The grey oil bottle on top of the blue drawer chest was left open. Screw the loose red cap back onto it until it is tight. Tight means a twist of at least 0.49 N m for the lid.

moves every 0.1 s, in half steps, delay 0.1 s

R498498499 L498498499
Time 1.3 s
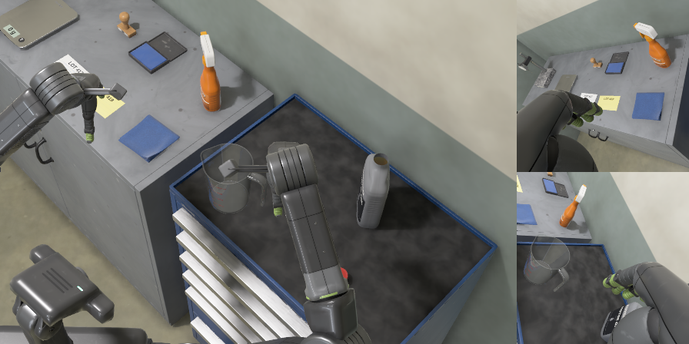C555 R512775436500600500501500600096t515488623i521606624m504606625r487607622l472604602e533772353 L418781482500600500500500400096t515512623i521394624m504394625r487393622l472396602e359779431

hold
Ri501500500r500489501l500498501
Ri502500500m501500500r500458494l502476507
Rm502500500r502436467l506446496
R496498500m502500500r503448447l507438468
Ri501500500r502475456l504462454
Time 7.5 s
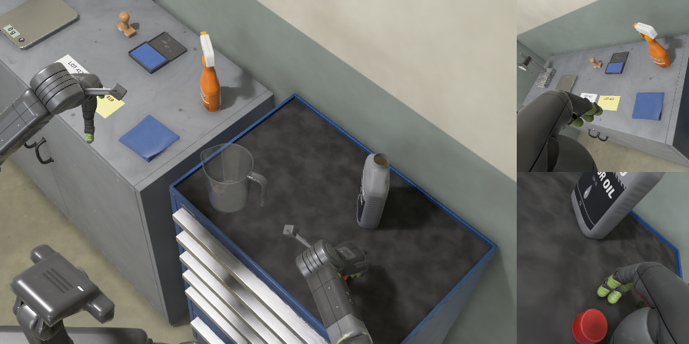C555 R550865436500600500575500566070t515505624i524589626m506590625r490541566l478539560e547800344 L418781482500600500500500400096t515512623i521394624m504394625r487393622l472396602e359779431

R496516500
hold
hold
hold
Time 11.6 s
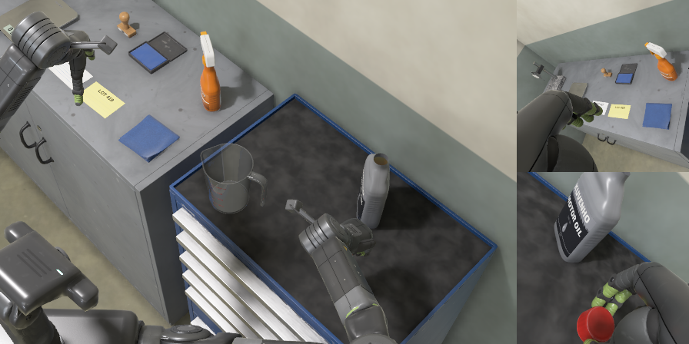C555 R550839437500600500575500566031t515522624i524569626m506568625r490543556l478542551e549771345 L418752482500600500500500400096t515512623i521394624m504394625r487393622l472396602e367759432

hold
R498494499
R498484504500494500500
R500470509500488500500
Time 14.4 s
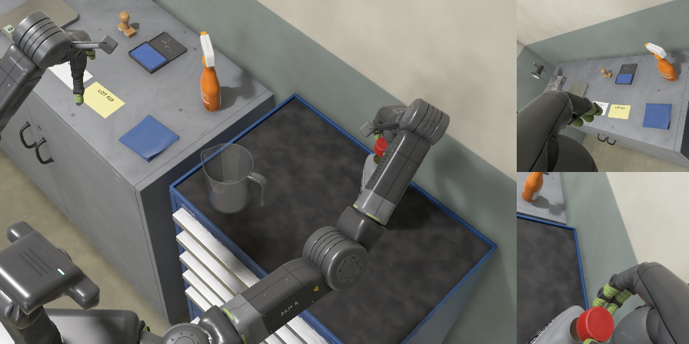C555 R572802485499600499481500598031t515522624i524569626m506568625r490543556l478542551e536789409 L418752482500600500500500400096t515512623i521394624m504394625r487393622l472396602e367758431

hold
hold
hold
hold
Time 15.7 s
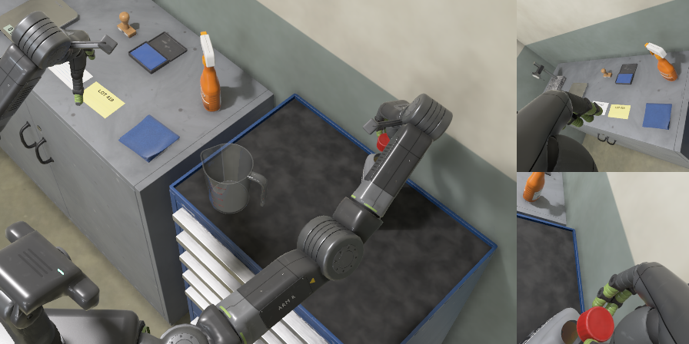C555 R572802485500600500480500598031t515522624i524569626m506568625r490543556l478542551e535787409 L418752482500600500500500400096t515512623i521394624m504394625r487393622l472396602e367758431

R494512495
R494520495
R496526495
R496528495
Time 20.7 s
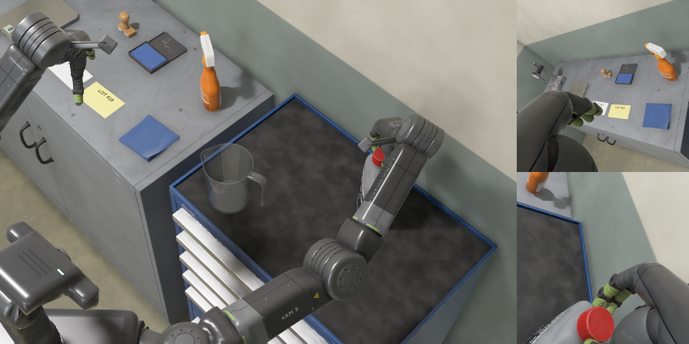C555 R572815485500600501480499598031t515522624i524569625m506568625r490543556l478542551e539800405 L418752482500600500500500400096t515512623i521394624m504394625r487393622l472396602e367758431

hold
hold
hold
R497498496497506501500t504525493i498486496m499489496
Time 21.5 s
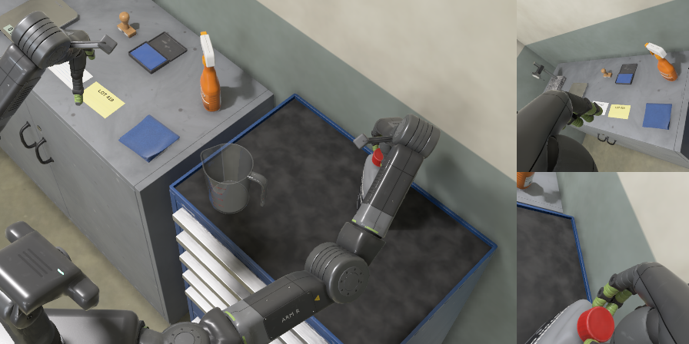C555 R572815485500600500494500600031t515522624i524568625m505568625r490543556l478542551e540803403 L418752482500600500500500400096t515512623i521394624m504394625r487393622l472396602e367758431

R496502498500536500500
R496500498500536500500
R496500498500538500500
R496502498500540500500
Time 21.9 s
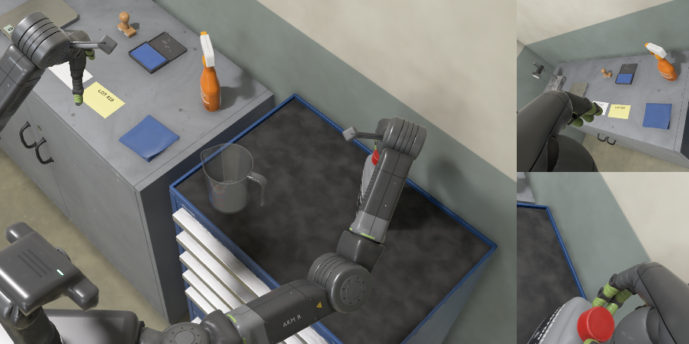C555 R572815485500600500517500599031t515522624i524568625m505568625r490543556l478542551e542806400 L418752482500600500500500400096t515512623i521394624m504394625r487393622l472396602e367758431

R496502498498540499500
R496500498498542499500
R498500499498542499500
R498502499500544500500
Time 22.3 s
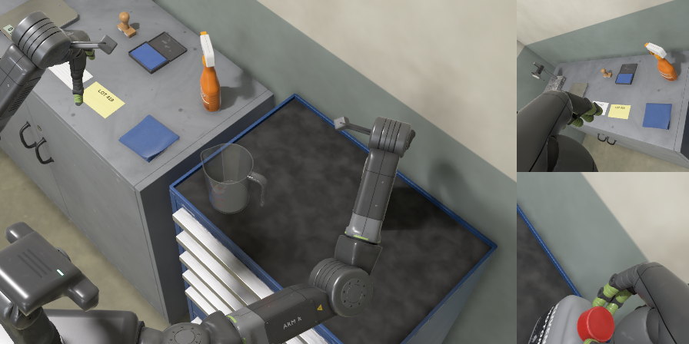C555 R572816485500600500543500590031t515522624i524568625m505568625r490543556l478542551e542807400 L418752482500600500500500400096t515512623i521394624m504394625r487393622l472396602e367758431

R496502498500544500500
R496502498500544500500
R496502498499544502500
R496500500499544502500
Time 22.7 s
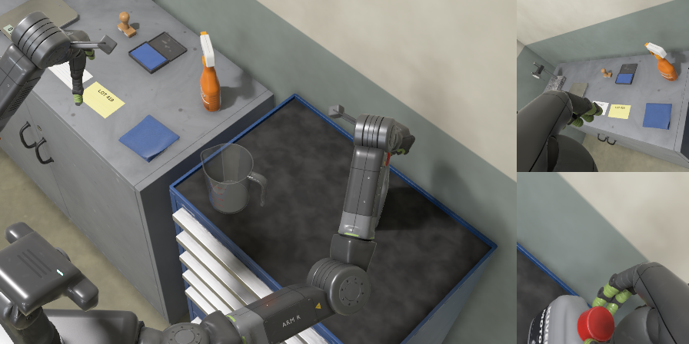C555 R572816485500600500567500575031t515522624i524568625m505568625r490543556l478542551e541808401 L418752482500600500500500400096t515512623i521394624m504394625r487393622l472396602e367758431

R496500500498544499500
R496502500498544499500
R496502498500544500500
R498500499500544500500
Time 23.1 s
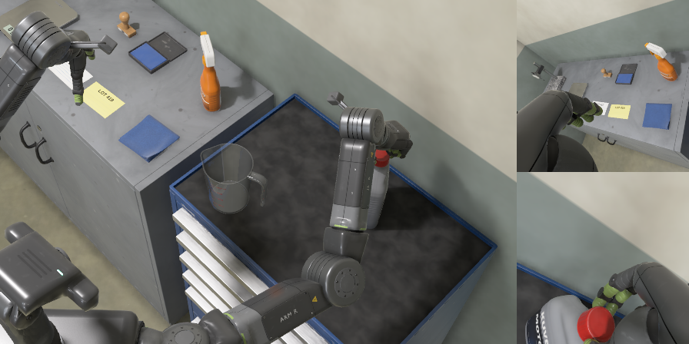C555 R571816485500600500585500553031t515522624i524568625m505568625r490543556l478542551e538808405 L418752482500600500500500400096t515512623i521394624m504394625r487393622l472396602e367758431

R498502499500544500500
R496502498499544502500
R496500498499542502500
R498500499497542501500
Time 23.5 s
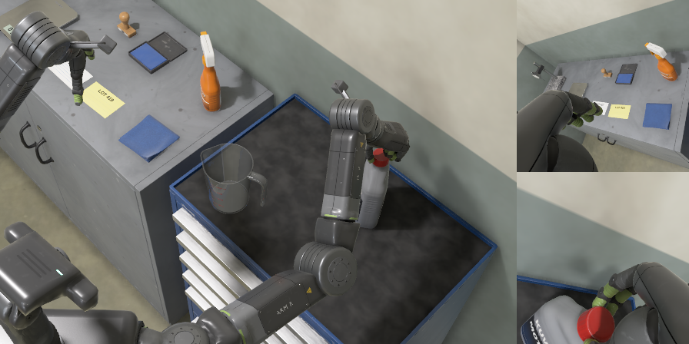C555 R571816485500600500596500527031t515522624i524568625m505568625r490543556l478542551e534806411 L418752482500600500500500400096t515512623i521394624m504394625r487393622l472396602e367758431

R498502499498540499500
R496502500500538500500
R496500498500538500500
R496500498500536500500
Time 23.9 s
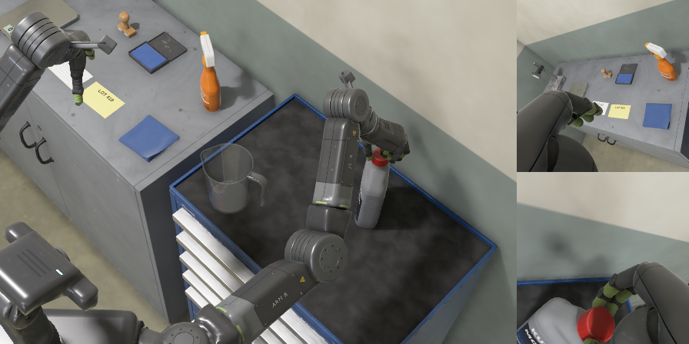C555 R571816485500600500600500502031t515522624i524568625m505568625r490543556l478542551e530804416 L418752482500600500500500400096t515512623i521394624m504394625r487393622l472396602e367758431

R498500499500534500500
R498502499500532500500
R496502498500532500500t502526493
R496500498500524500500
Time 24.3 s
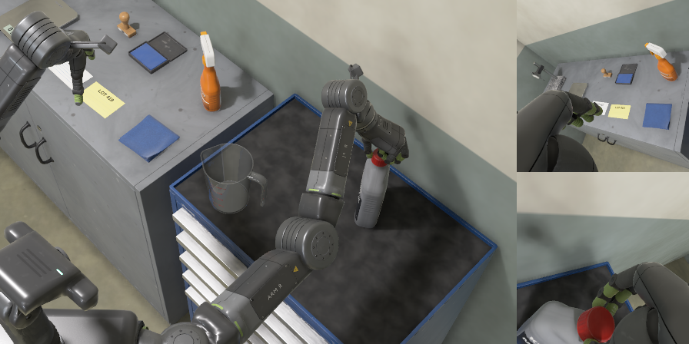C555 R571816485500600500598500481031t515522624i524568625m505568625r490543556l478542551e525800421 L418752482500600500500500400096t515512623i521394624m504394625r487393622l472396602e367758431

hold
Rt503524493m501490497
hold
hold
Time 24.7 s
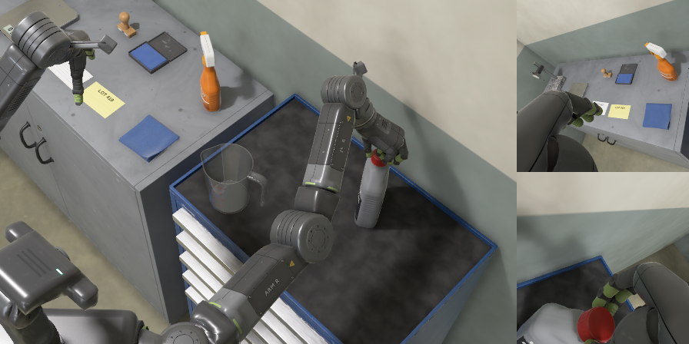C555 R571816485500600500597500475031t514522624i524568625m506568625r490543556l478542551e524798422 L418752482500600500500500400096t515512623i521394624m504394625r487393622l472396602e367758431

R497496496
hold
hold
hold
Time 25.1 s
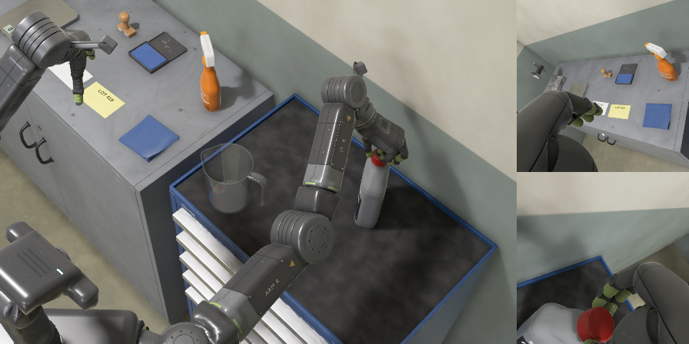C555 R571816485500600500597500475031t515522624i524568625m506568625r490543556l478542551e524798422 L418752482500600500500500400096t515512623i521394624m504394625r487393622l472396602e367758431

R496498498t502521495i499489498m500492498
Rt501508499i499496499m500497499
Rt500499500i500501500m500501500
Rt500499500m500501500
Rt500499500i500502500m500502500
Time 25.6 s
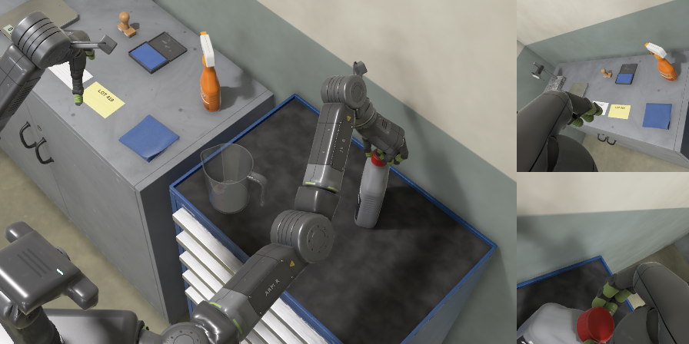C555 R571816485500600500597500475034t515520624i524570625m506569625r490543556l478542551e524798422 L418752482500600500500500400096t515512623i521394624m504394625r487393622l472396602e367758431

Rt500498500i500502500m500502500
Rt500496500i500505500m500506500r500500501l500500501
R497496496t500493500i500508500m500510500r500499504l500498504
Rt500495500m500508500r500497505l500499503
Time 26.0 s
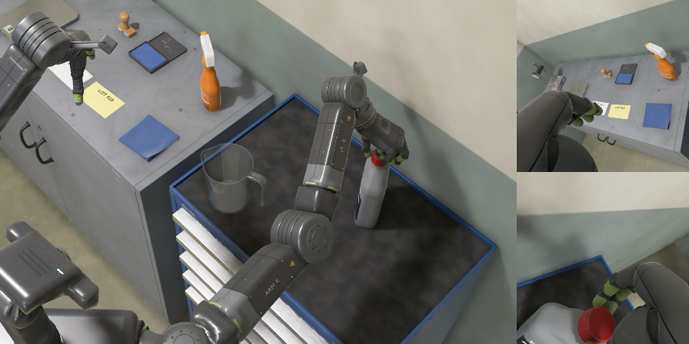C555 R571816485500600500597500475041t515517624i524573625m506573625r490543556l478542551e524798422 L418752482500600500500500400096t515512623i521394624m504394625r487393622l472396602e367758431

Rt500498500m500504500r500498506l501498505
Rr500499503l501500503
Rr500500502l500500503
Rr500500502l500500502
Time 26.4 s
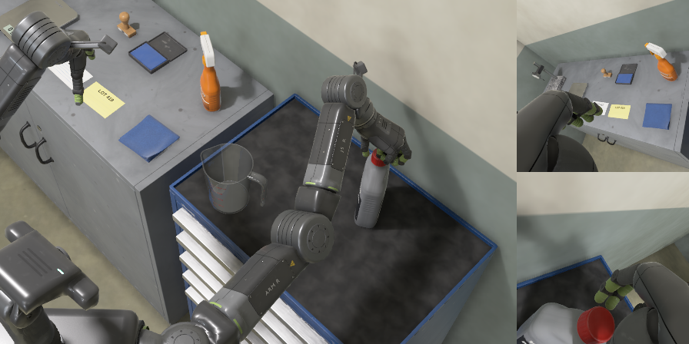C555 R571816485500600500597500475050t515514624i524579625m506580625r490540562l478540557e524798422 L418752482500600500500500400096t515512623i521394624m504394625r487393622l472396602e367758431

hold
Rr500500502l501500501
Rr500500502l501500501
R497498496500498500500r500500502
R497500496500484500500
R497500496500468500500l500499501
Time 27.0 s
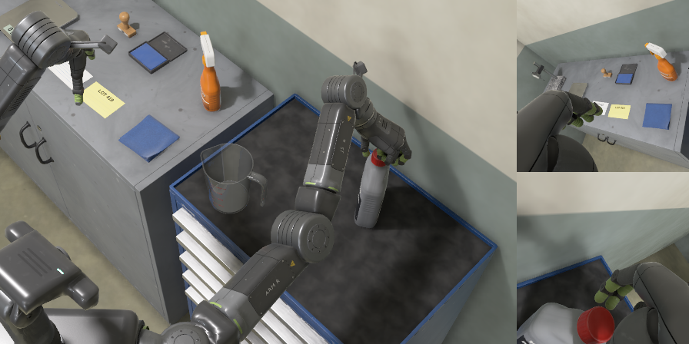C555 R571816485500600500598500478050t515514624i524579625m506579625r490540566l479540559e524799421 L418752482500600500500500400096t515512623i521394624m504394625r487393622l472396602e367758431

R497500496500454500500
R497498496500446500500
R497498496500440500500
R497496496500438500500
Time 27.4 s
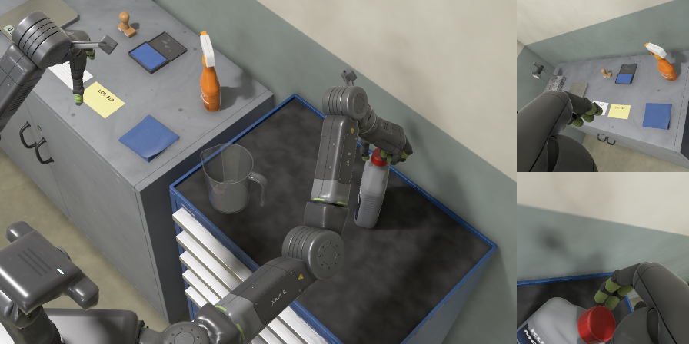C555 R571816485500600500599500512050t515514624i524579625m506579625r490540566l479539560e531806414 L418752482500600500500500400096t515512623i521394624m504394625r487393622l472396602e367758431

R497496496500436500500
R497496496502434501500
R497496496502432501500
R499496497502430501500
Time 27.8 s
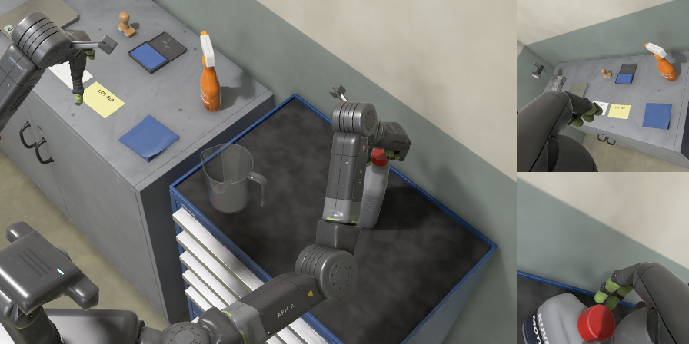C555 R571816485500600500585500552050t515514624i524579625m506579625r490540566l479539560e537809406 L418752482500600500500500400096t515512623i521394624m504394625r487393622l472396602e367758431

R498496499500430500500
R498498499500432500500e518496473
R496498498500432500500
R499498497502432501500
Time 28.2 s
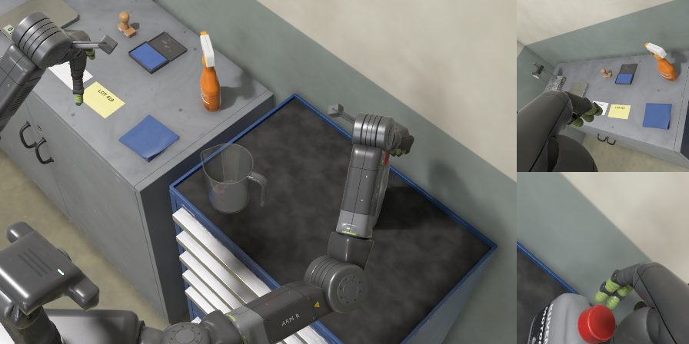C555 R571817485500600499553501585050t515514624i524579625m506579625r490540566l479539560e541809401 L418752482500600500500500400096t515512623i521394624m504394625r487393622l472396602e367758431

R497496496502434501500
R499496497502436501500
R496496498500438500500
R496496498500440500500
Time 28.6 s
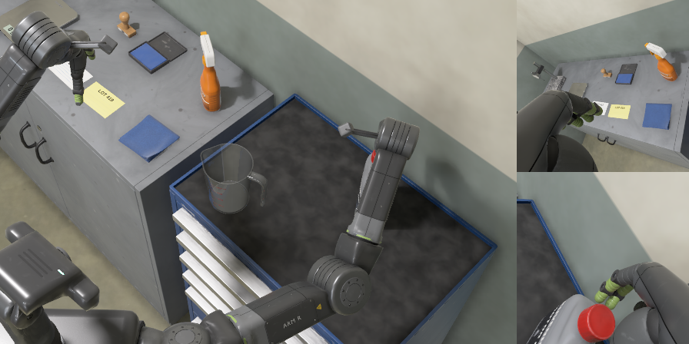C555 R572816485500600500513500599050t515514624i524579625m506579625r490540566l479539560e541806401 L418752482500600500500500400096t515512623i521394624m504394625r487393622l472396602e367758431

R497496496501446498500
R497498496501452498500
R496498495500468500500
hold
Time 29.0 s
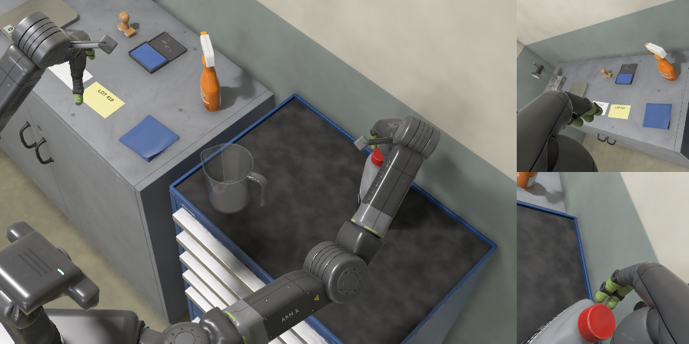C555 R572817485500600500482500598050t515514624i524579625m506579625r490540566l479539560e539801406 L418752482500600500500500400096t515512623i521394624m504394625r487393622l472396602e367758431

R497496496500496500500
hold
hold
hold
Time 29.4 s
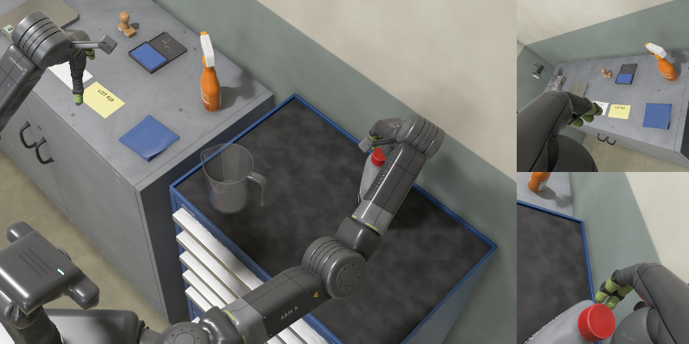C555 R572817485500600500480500598050t515514624i524579625m506579625r490540566l479539560e538800406 L418752482500600500500500400096t515512623i521394624m504394625r487393622l472396602e367758431

hold
hold
R497498496
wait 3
R496496498t500505500i500495500m500495500
R493496501t500511500i500489500m500489500
Rt500512500i500488500m500488500
Rt500511500i500488500m500488500
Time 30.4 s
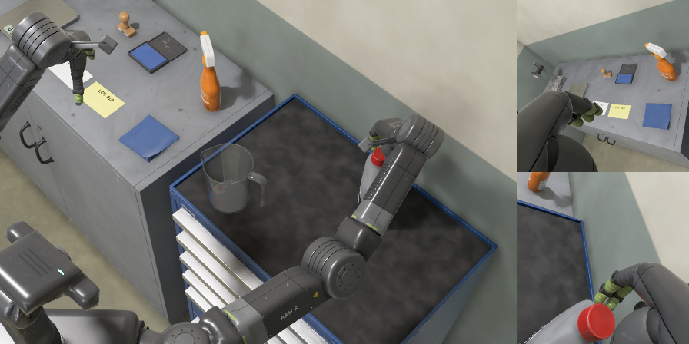C555 R571816486500600500480500598037t515520625i524572626m506572625r490540566l479539560e538800406 L418752482500600500500500400096t515512623i521394624m504394625r487393622l472396602e367758431

Rt501506499i499497499m500498499
Rt503522494i498491497m500492496r500501498l500501498
Rt505537486i497484494m499486493r500500497l501500497
Rt505540483i498481493m499483492l501501497
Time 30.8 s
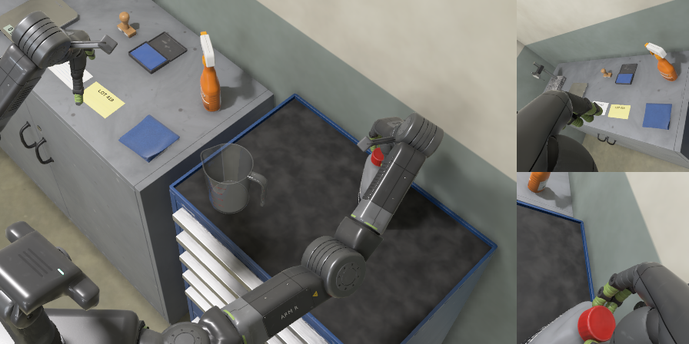C555 R571817486500600500480500598032t514523624i524570625m506569625r490541564l479539558e538800406 L418752482500600500500500400096t515512623i521394624m504394625r487393622l472396602e367758431

Rt505540483i497478493m499480492r500500497l501501497
Ri497477493r500500497
Rt505539484l500500498
Rr500500497l500500498
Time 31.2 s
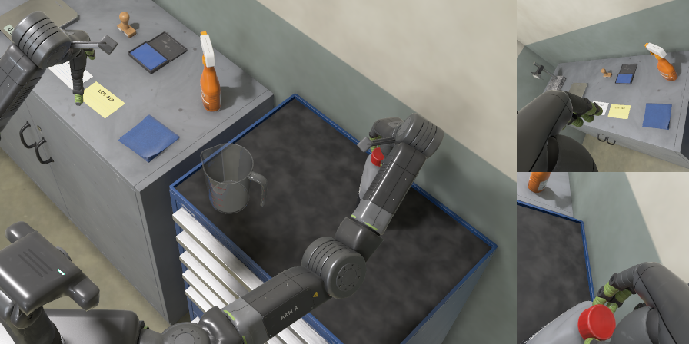C555 R571816486500600500480500598031t515523624i524569625m506569625r490540561l479540555e538800406 L418752482500600500500500400096t515512623i521394624m504394625r487393622l472396602e367758431

hold
Rr500501497l500501498
hold
hold
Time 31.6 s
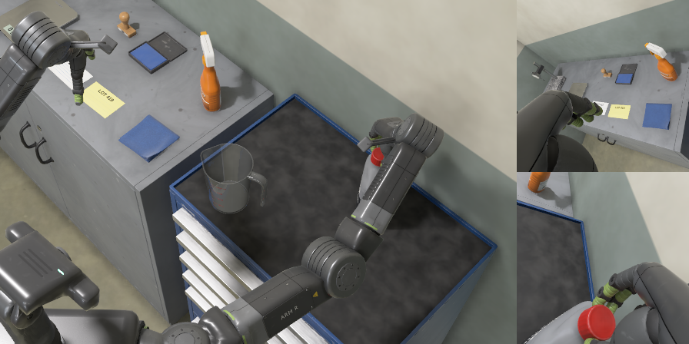C555 R571816486500600500480500598031t515523624i524569626m506568625r490541558l479541552e538800406 L418752482500600500500500400096t515512623i521394624m504394625r487393622l472396602e367758431

R496500498m500481492r500501498l500501498
R496506498
R497510496
R497514496r499502499
R499516497
hold
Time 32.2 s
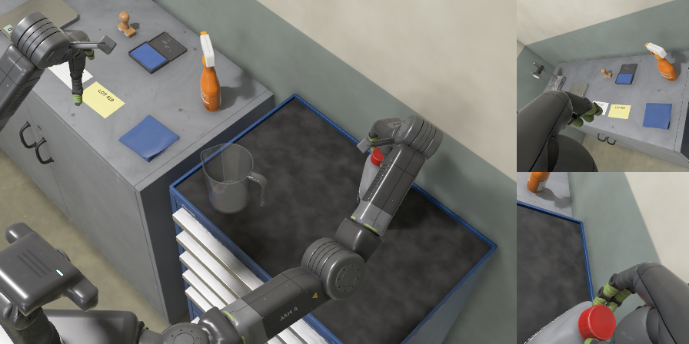C555 R571817486500600501480499598031t514523624i524569625m507569625r490543556l478542551e538801406 L417752482500600500500500400096t515512623i521394624m504394625r487393622l472396602e367758431

R499514497497506501500
R498514499497514501500
R499516497498522499500
R499516497498526499500
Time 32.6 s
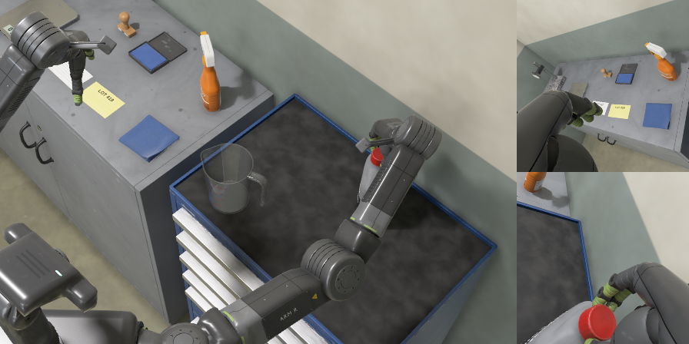C555 R571817486500600501485499599031t514523624i524569625m507569625r490543556l478542551e539803405 L418752482500600500500500400096t515512623i521394624m504394625r487393622l472396602e367758431

R499516497498530499500
R498516499497532501500
R498516499497532501500
R498516499497532501500
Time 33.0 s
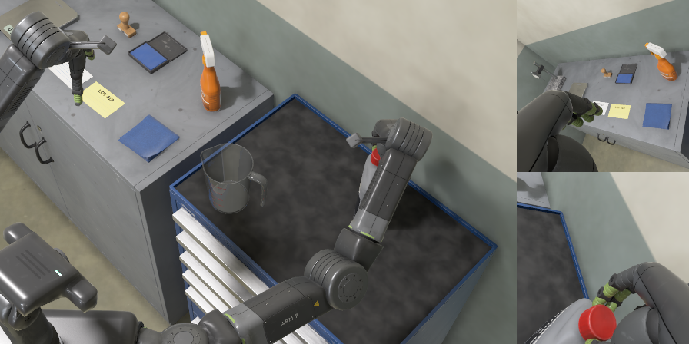C555 R571817486500600501504499600031t513523624i524569625m507569625r490543556l478542551e540807402 L417752482500600500500500400096t515512623i521394624m504394625r487393622l472396602e367758431

R498516499497534501500
R498516499497536501500
R498516499497536501500
R498516499497536501500
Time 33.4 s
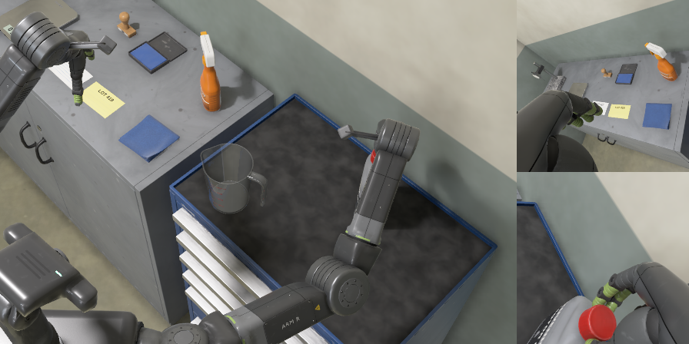C555 R571817486500600501526499597031t513523624i524569625m507569625r490543556l478542551e541809400 L418752482500600500500500400096t515512623i521394624m504394625r487393622l472396602e367758431

R498516499497538501500
R498516499498538499500
R498516499496540498500
R498518499496540500500
